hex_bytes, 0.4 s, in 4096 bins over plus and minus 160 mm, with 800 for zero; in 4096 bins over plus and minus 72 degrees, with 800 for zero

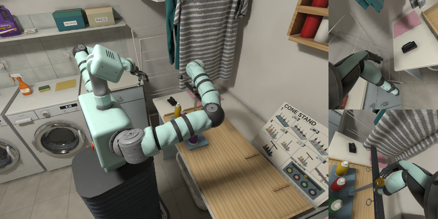R 153 542 890, 1 100 -1, 35 0 94, 33, tips 13 17 105, 20 62 105, 6 62 105. L -193 634 1181, 0 100 -1, -63 0 -77, 81, tips 13 10 103, 18 -89 104, 3 -90 105. Base. Camera 861, -3 60 80, 100 6 0

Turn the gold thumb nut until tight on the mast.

7FB7FF7FF801805324973800800800800800800800800800800800800800800800000800800800800800800800800800800800800
